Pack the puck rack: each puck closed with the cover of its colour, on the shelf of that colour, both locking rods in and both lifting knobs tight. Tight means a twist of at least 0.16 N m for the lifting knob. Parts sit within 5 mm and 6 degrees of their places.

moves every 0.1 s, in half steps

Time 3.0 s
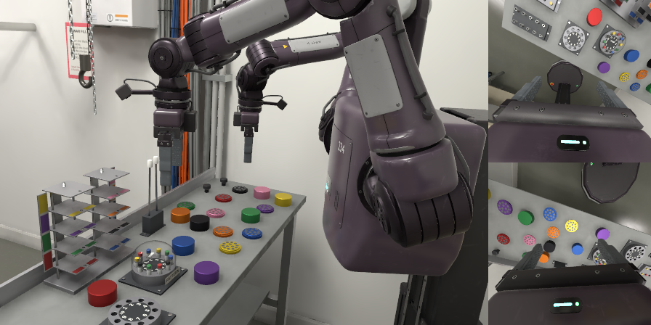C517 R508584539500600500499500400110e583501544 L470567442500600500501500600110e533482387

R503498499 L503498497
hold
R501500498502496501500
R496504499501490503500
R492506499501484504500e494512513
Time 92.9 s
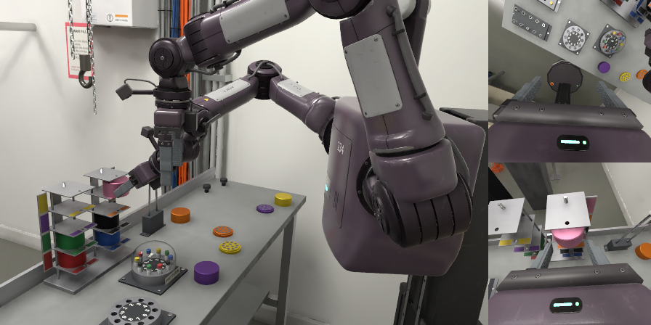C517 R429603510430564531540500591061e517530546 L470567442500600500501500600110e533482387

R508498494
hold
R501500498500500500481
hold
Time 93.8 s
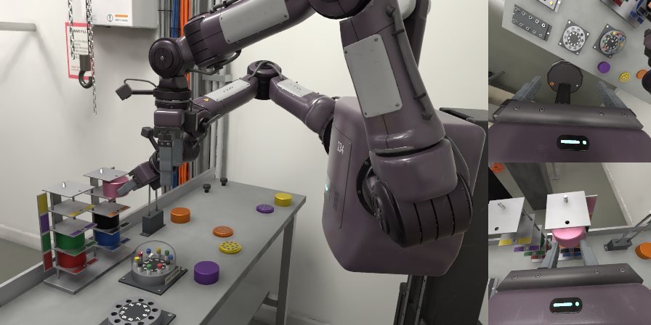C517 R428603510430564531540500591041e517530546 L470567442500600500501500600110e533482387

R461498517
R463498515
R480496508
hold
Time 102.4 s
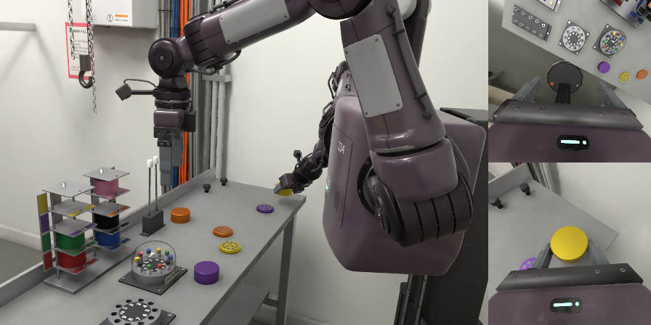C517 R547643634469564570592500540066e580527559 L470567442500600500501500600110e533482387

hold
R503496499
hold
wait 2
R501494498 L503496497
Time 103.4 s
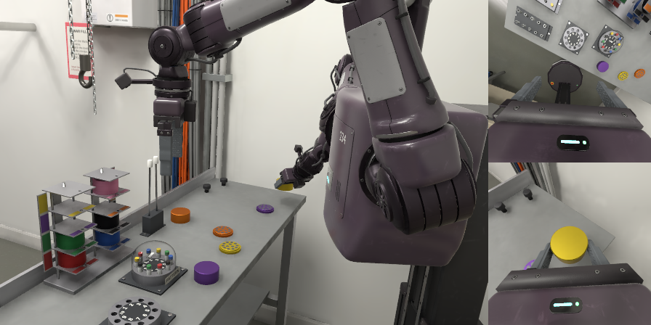C517 R547637634469564570592500540066e581522559 L470561442500600500501500600110e533477387

R501448498e501456498 L503450497e501458504
R501444498e503454499 L503448497e501458504
R501452496e500458500 L503454499e498460506
R503458497e497464501 L503458499e498462506
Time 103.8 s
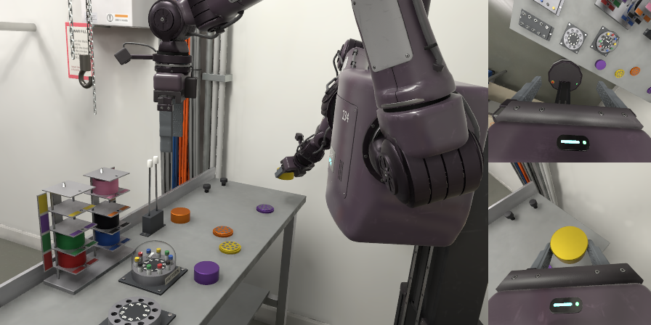C517 R547627634469564570592500540066e582512559 L470552442500600500501500600110e534468387

R503458499e497464501 L501460496e498462506
R503460499e497464501 L501460496e497462503
R501458498e499464502 L503460497e497462503
R501460496e497466501 L503462497e496462505
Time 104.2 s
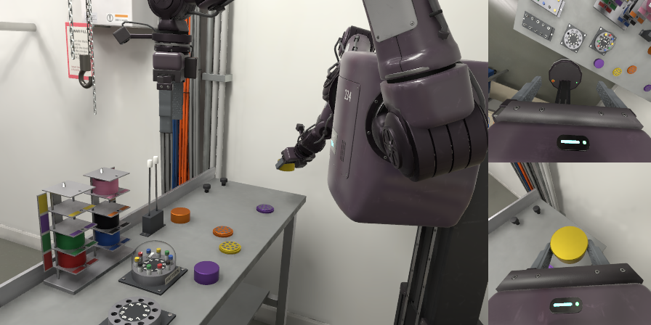C517 R547618634469564570592500540066e582503559 L470542442500600500501500600110e534459387

R503458497e497464501 L503460497e498462506
R503456497e497464501 L503458497e498462506
R503456499e499462502 L503458499e498462506
R501458498e499464502 L503460499e496462505
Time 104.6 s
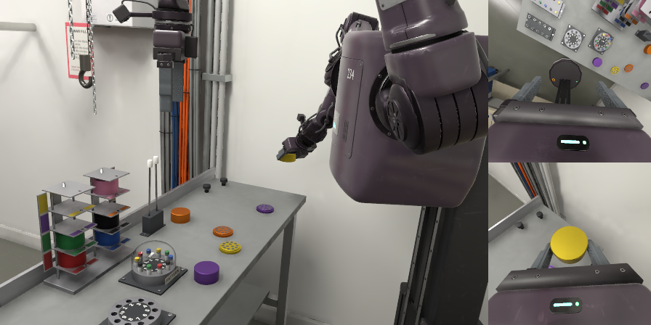C517 R547609634469564570592500540066e582494559 L470533442500600500501500600110e534450387

R501458498e497464501 L503460497e496462505
R501458498e497464501 L503458497e499462504
R503460497e497466503 L503460497e498462506
R503460497e497466503 L503460497e496462505
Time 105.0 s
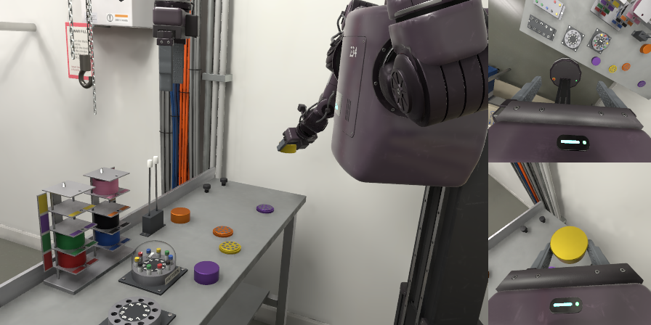C517 R547600634469564570592500540066e582485559 L470524442500600500501500600110e534441387

R503462497e497468503 L503464497e494462504
R503470499e494474506 L503472497e492464504
R501480498e494486506 L503482497e494476504
hold
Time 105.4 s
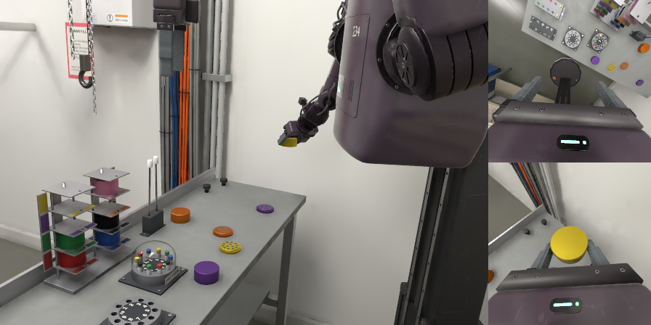C517 R547595634469564570592500540066e581479559 L470519442500600500501500600110e533434386

hold
hold
hold
hold
R492512474500490500500
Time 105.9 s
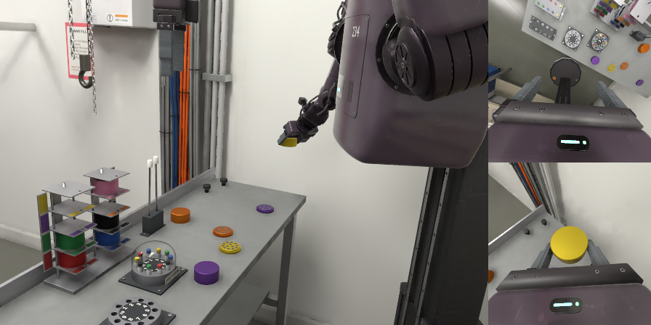C517 R547595634469564570592500540066e581479559 L470519442500600500501500600110e533434386

R480528447500478500500
R469540429500470500500
R464548419499466502500
R463550414499464502500
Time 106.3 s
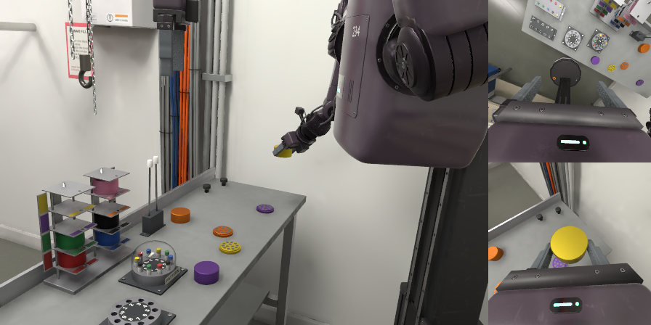C517 R542602623458565564583500556066e577484562 L470519442500600500501500600110e533434387

R464550412502462501500
R464550412502462501500
R464550412499462502500
R465550413500464500500
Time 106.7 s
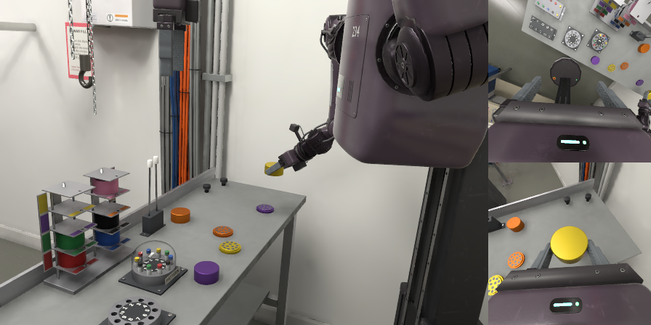C517 R532615601439564547561500579066e570496565 L470519442500600500501500600110e533434387

R464550412500464500500
R464548412500462500500
R466548411500462500500
R468550412500464500500
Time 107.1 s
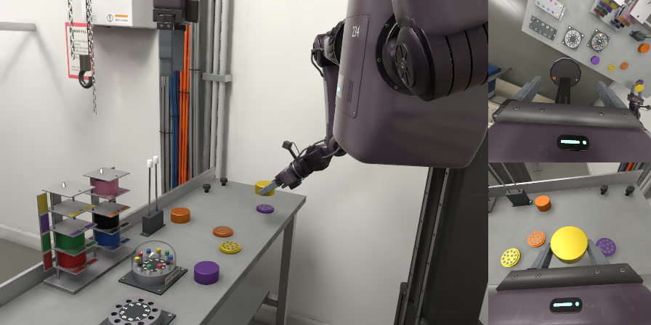C517 R524627582429564528537499593066e564509565 L470519442500600500501500600110e533434386

R466550411499464502500
R466550411499464502500
R469548414500464500500
R474540426500468500500
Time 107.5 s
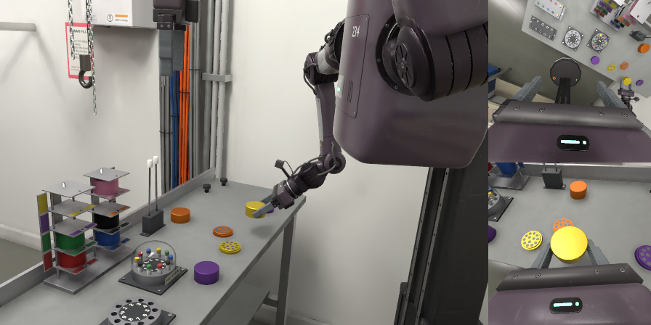C517 R517637565424564510513500599066e559521563 L470519442500600500501500600110e533434387

R480530441500476500500
R490516467500488500500
R499504489500496500500
hold
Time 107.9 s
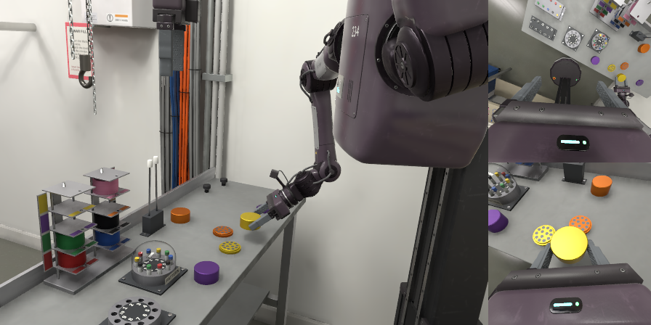C517 R513643555423564499498500600066e558526561 L470519442500600500501500600110e533434387

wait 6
R501498498
hold
hold
hold
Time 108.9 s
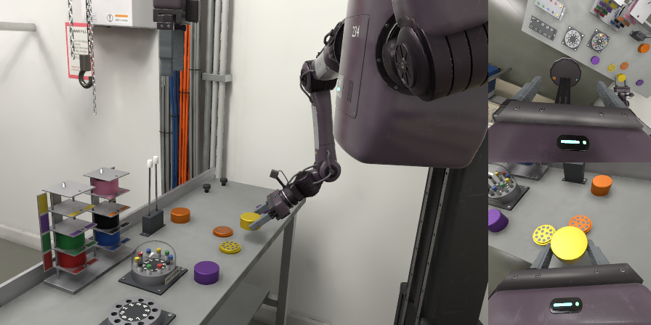C517 R513643555423564499498500600066e558526561 L470519442500600500501500600110e533434387

R484500478
R466502455501500498500
R451502438 L501500496
R445502431
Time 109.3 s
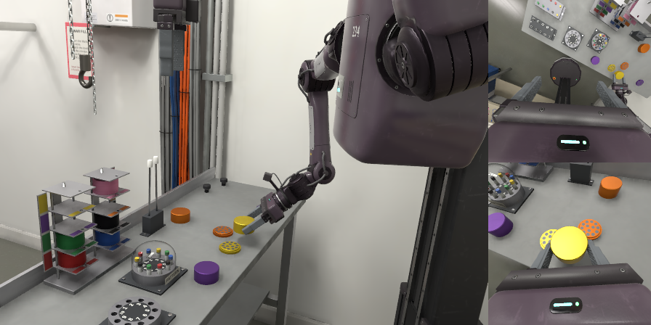C517 R508644549424565499498500600066e556526561 L470519442500600500501500600110e533434387

R451510438
R463516452
R482524473
R495532490
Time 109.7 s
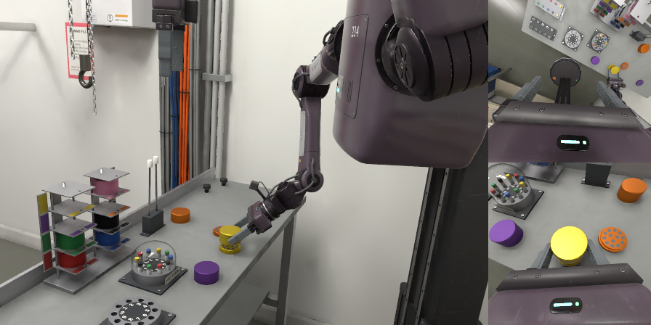C517 R498648537424565499498500600066e552531559 L470519442500600500501500600110e533434387

R501532496
R503526499499500497500
R503522499e487516489
R505528497
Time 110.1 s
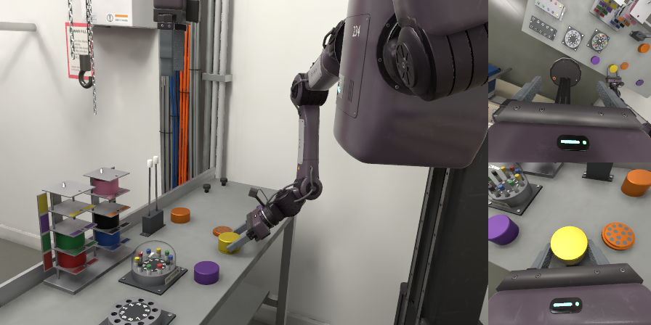C517 R498653537423564498498501600066e550536556 L470519442500600500501500600110e533434387

hold
R503520499500498494500
hold
hold
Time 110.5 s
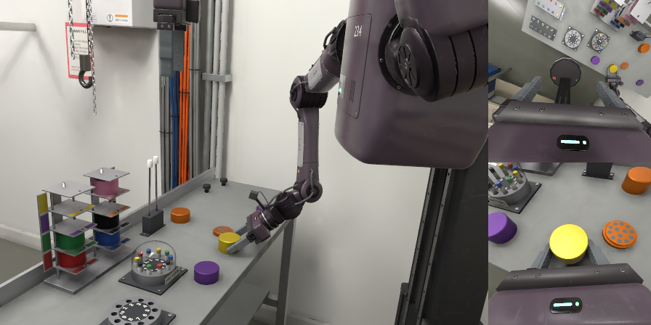C517 R498654537423564499498500600066e550538555 L470519442500600500501500600110e533434387

R504486499
R501454496499500496500
R485422489499502502500
R473414472501504503500
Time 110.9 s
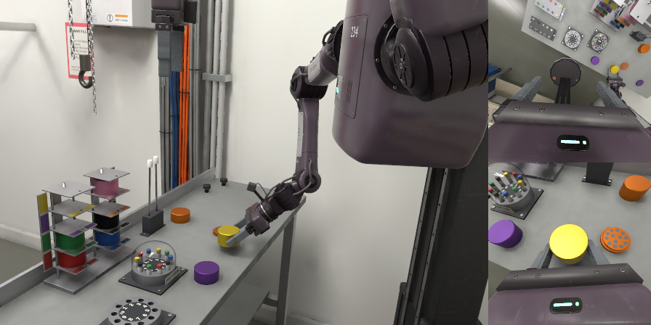C517 R496646536424565499499500600066e552529559 L469520443501600499501501600110e533434387

R457426452501508503500
R440444440499512502500
R430454437499512502500
R430458437499512502500
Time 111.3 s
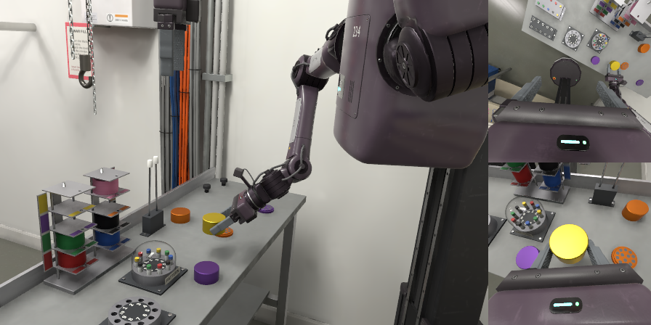C517 R484633524424565505507500600066e551525561 L470519442500600500501500600110e533434387

R432458438500512500500
R432456438500512500500
R432456438499512502500e457514484
R435456436499512502500
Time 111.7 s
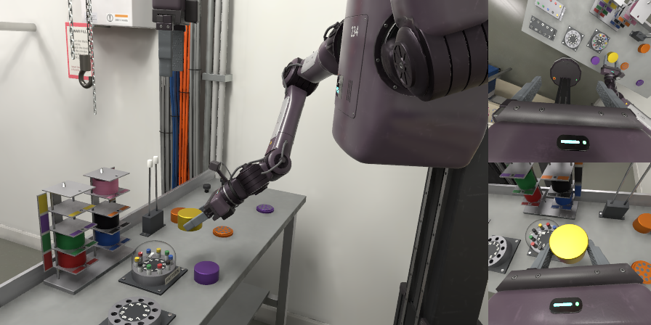C517 R470625513425565511515500599066e543528558 L470519442500600500501500600110e533434387

R435456436500512500500
R433456436500512500500
R432456438500512500500
R434458438500512500500
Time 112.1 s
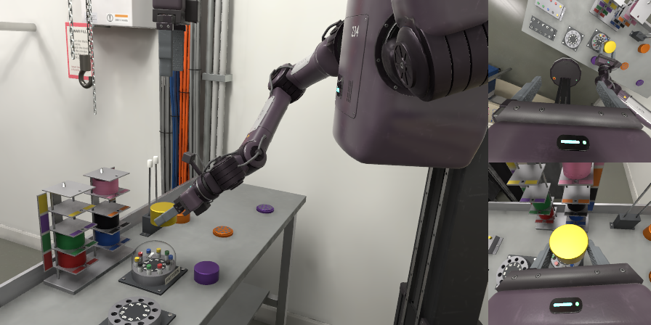C517 R453615497426565519525500597066e534533552 L470519442500600500501500600110e533434387

R436458437500512500500
R435456436500512500500
R435456436500512500500
R436458439499512502500
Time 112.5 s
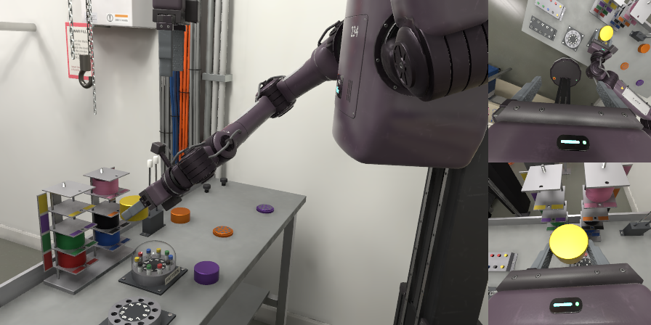C517 R438606484428565526534500594066e525543541 L470519442500600500501500600110e533434387

R446464446499510502500
R459470459500508500500
R478482476
hold
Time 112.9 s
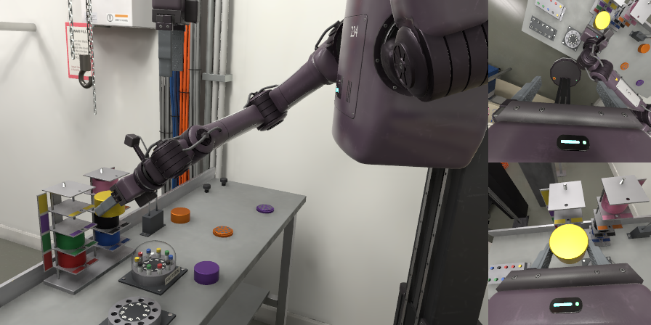C517 R429600475430565530540500592066e520548530 L470519442500600500501500600110e533434387

R503496499
hold
hold
hold
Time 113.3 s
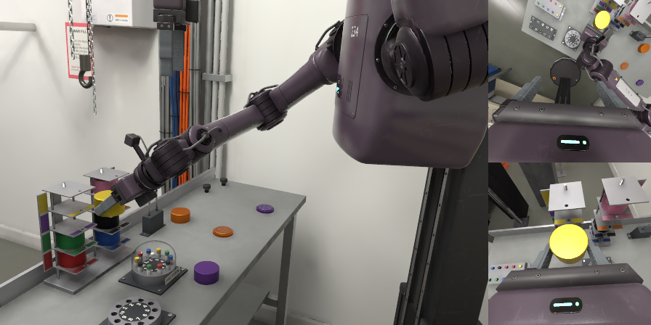C517 R428600475430565530540500592066e519548530 L470519442500600500501500600110e533434387

hold
hold
R480506508501500503500
R458514518
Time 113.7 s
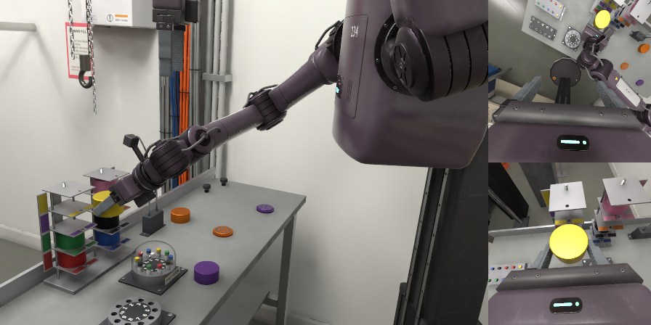C517 R428600475430565530540500592066e519548530 L470519442500600500501500600110e533434387

R449514521502500501500
R447508520
R447500520
R453498520
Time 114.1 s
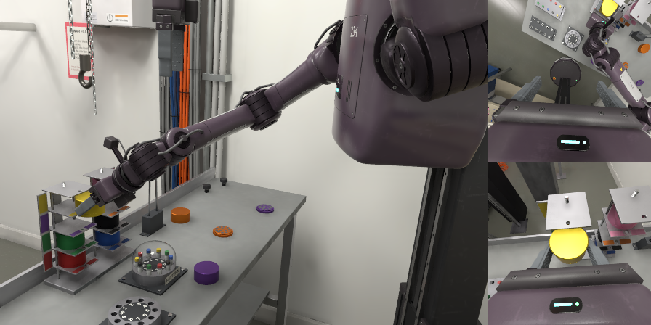C517 R415603480430564531540499592066e515547526 L470519442500600500501500600110e533434387

R463500515
R473502512499500502510
R488502504
hold
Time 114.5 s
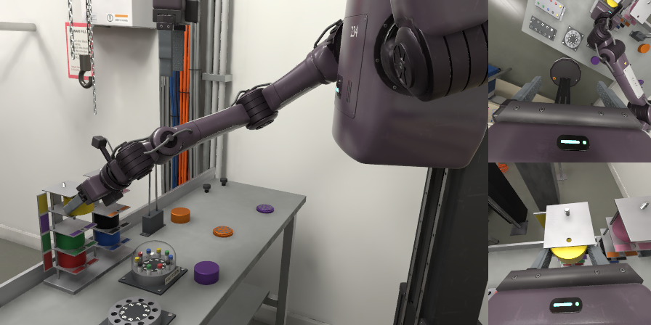C517 R407604484429564531540500592066e513547524 L470519442500600500501500600110e533433387

hold
hold
hold
R520496492500500500484
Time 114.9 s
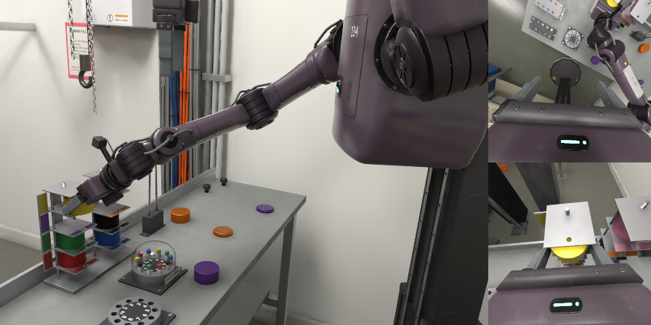C517 R408604484429564531540500592076e513547524 L470519442500600500501500600110e533434387

R537494483
R544496481
R539494483
R523496489
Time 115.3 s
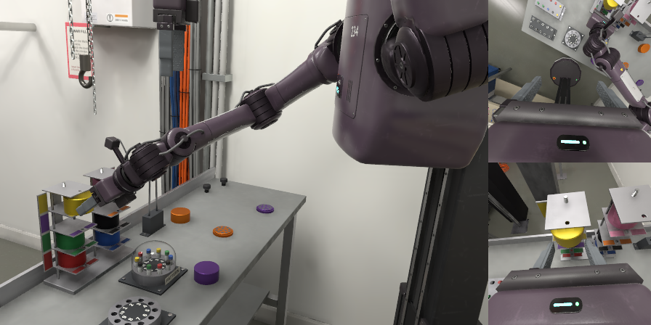C517 R415603481429564531540500592060e516547527 L470519442500600500501500600110e533434387

R508498494
hold
R501498498500500500480
hold
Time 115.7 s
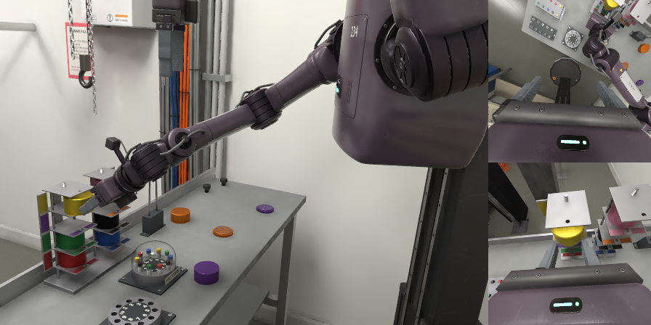C517 R416604480429564531540500592040e516547527 L470519442500600500501500600110e533434387

hold
hold
R500498500
R485498506e496508486
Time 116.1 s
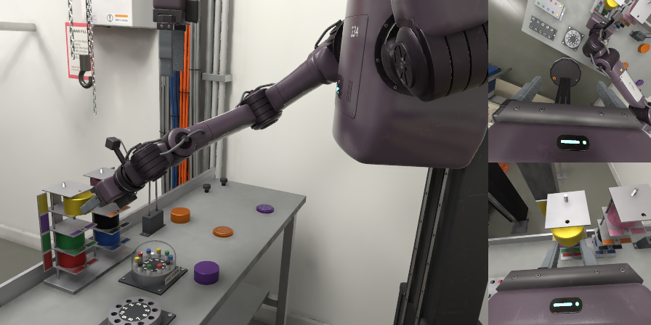C517 R415603481429564531540500592040e516547527 L470519442500600500501500600110e533434387

R469498511
R463500515
R463496515
R480498508
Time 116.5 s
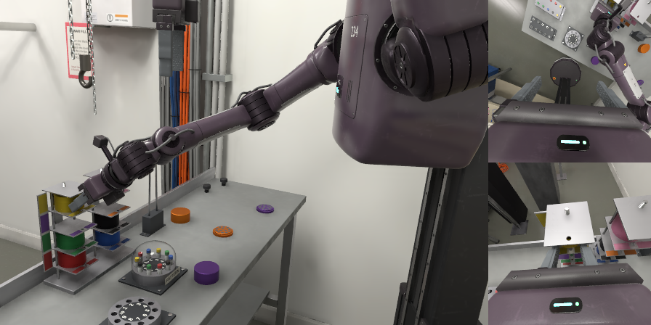C517 R407604484430564531540500592040e514547524 L470519442500600500501500600110e533434387

R495496503
R503496499
hold
hold
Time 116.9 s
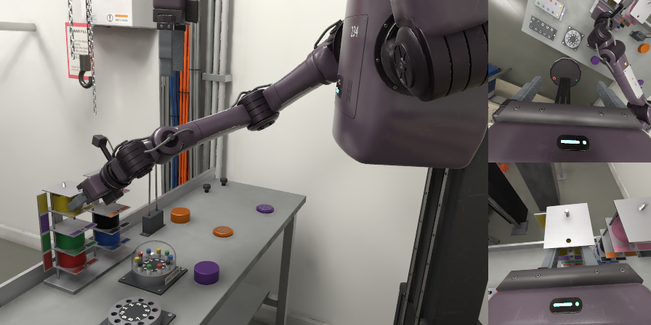C517 R407604484429564530540500592040e514547524 L470519442500600500501500600110e533434387

hold
R528498486
R559498473502500501540
R584502469502498501500
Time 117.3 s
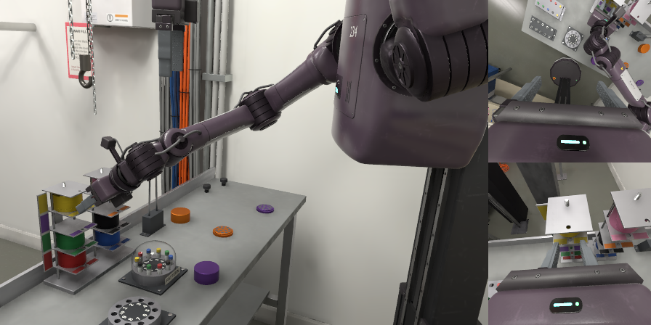C517 R415604480429564531540500592040e515547526 L470519442500600500501500600110e533434387

R595510472500494500500
R594524489501486498500
R590538508500478500500
R585546522500472500500
